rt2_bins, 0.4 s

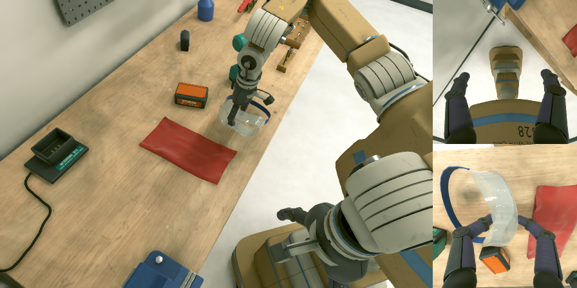R 270 -451 77, 1 -2 -100, 77 64 0, 36, tips 0 -25 146, 0 27 146. L 347 4 277, 0 0 -100, 0 -100 0, 126, tips 0 75 146, 0 -74 147. Camera 536 38 709, -22 -52 -82, -96 27 9

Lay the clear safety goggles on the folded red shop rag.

0 159 149 146 128 127 165 212 128 128 128 128 128 128 128 128 128 128 128 128 0 128 128 128 128 128 128
